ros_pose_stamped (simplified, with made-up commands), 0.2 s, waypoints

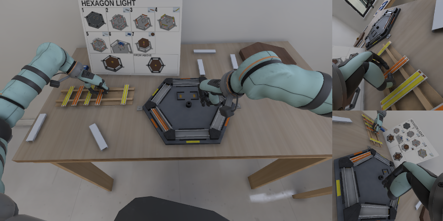R 460 -25 113, 2 1 -100, 66 75 2, 0, tips 18 37 67, 15 40 104, 5 37 62. L 514 389 16, 0 0 -100, -22 98 0, 7, tips 15 -25 90, 15 -51 92, 5 -37 55. Base. Head 12 46. Camera 145 18 493, 57 14 -81, 21 -98 -3
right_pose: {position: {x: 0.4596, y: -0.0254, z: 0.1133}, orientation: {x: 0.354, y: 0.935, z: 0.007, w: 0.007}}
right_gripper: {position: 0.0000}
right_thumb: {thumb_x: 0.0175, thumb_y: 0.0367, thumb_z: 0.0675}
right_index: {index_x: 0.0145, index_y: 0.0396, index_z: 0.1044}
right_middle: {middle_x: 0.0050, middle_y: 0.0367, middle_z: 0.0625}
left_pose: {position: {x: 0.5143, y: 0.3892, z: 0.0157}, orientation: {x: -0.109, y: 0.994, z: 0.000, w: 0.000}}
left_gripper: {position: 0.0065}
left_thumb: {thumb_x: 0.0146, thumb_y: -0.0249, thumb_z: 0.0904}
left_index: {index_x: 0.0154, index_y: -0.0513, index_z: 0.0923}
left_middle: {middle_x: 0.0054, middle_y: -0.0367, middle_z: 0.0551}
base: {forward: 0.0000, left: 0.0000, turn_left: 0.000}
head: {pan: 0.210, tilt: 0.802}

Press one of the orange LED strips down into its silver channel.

right_pose: {position: {x: 0.4494, y: 0.0172, z: 0.1080}, orientation: {x: 0.346, y: 0.938, z: 0.006, w: 0.005}}
right_thumb: {thumb_x: 0.0182, thumb_y: 0.0375, thumb_z: 0.0680}
right_index: {index_x: 0.0139, index_y: 0.0405, index_z: 0.1050}
right_middle: {middle_x: 0.0048, middle_y: 0.0361, middle_z: 0.0630}
left_pose: {position: {x: 0.5142, y: 0.3892, z: 0.0156}, orientation: {x: -0.109, y: 0.994, z: 0.000, w: 0.000}}
left_gripper: {position: 0.0000}
left_thumb: {thumb_x: 0.0147, thumb_y: -0.0285, thumb_z: 0.0886}
left_index: {index_x: 0.0160, index_y: -0.0479, index_z: 0.0904}
left_middle: {middle_x: 0.0054, middle_y: -0.0367, middle_z: 0.0550}
base: {forward: 0.0000, left: 0.0001, turn_left: 0.000}
